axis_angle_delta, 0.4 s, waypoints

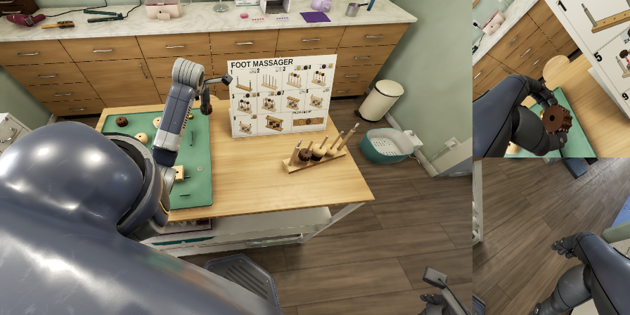R 276 -328 939, -17 12 -98, 80 -56 -21, 96, tips 15 -12 123, 21 106 124, 4 106 125, -13 107 122, -28 104 102. L 506 456 1006, 1 0 -100, -79 -62 -1, 41, tips 16 -17 124, 24 -74 125, 7 -74 125, -10 -43 56, -22 -42 51. Base. Head 33 56. Camera 92 40 1497, 47 31 -83, 55 -83 0

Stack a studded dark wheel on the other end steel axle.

right position: 0.0 0.0 0.0; rotation: 1.00 -0.07 -0.03 0.1
left position: 3.5 -14.0 3.6; rotation: -0.03 0.12 -0.99 5.9; gripper: 2.6; thumb: 0.1 -1.2 -0.2; index: -0.1 0.6 -0.1; middle: 0.0 0.5 -0.1; ring: 0.0 0.1 0.0; little: 0.1 0.1 0.1
base: 0.0 0.0 0.0
head: -0.1 0.0
